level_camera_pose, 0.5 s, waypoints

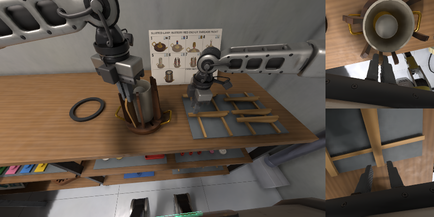R 139 356 326, 0 100 0, 6 0 -100, 31. L -107 227 254, -1 100 0, 92 1 -39, 7. Base. Head -5 48. Camera 426, 0 74 67, 100 0 0
R535589332500600500506500400031 L473557314499600500592501461007 B500500500 E500500

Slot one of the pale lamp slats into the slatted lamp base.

R535589332500600500506499400031 L473557313499600500592501461022
